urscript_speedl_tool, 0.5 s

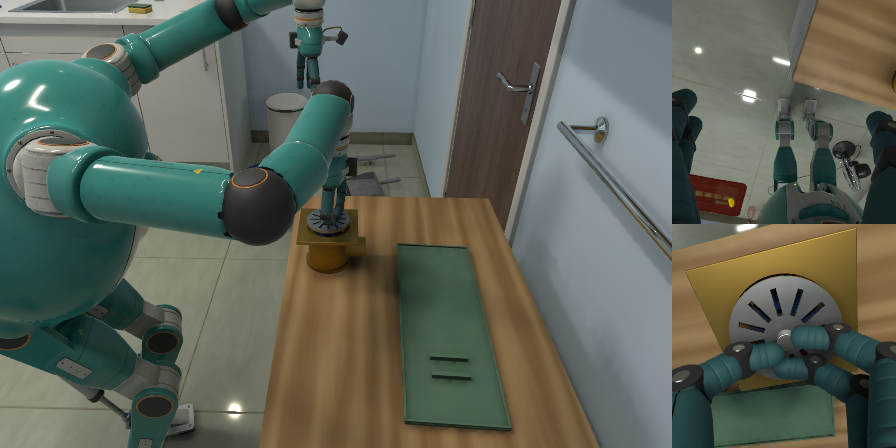R -3 537 799, 0 100 0, 18 0 98, 0, tips 0 -8 130, 12 13 131, -12 -1 128. L -53 391 1086, 0 100 0, 22 0 -98, 126, tips 0 75 145, 12 -74 147, -12 -74 147. Base. Camera 1439, 1 57 82, 100 -1 0

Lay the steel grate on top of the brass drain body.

speedl(in_tool([0.000, -0.002, 0.025, 0.00, 0.02, 0.00]), a=5) # right
rq_move(255) # right
set_thumb([0.000, 0.000, 0.000]) # right
set_index([0.000, 0.000, 0.000]) # right
set_middle([0.000, 0.000, 0.000]) # right
speedl(in_tool([0.000, 0.000, 0.000, 0.00, 0.00, 0.00]), a=5) # left
rq_move(0) # left
set_thumb([0.000, 0.000, 0.000]) # left
set_index([0.000, 0.000, 0.000]) # left
set_middle([0.000, 0.000, 0.000]) # left
set_base([0.000, 0.000, 0.000])
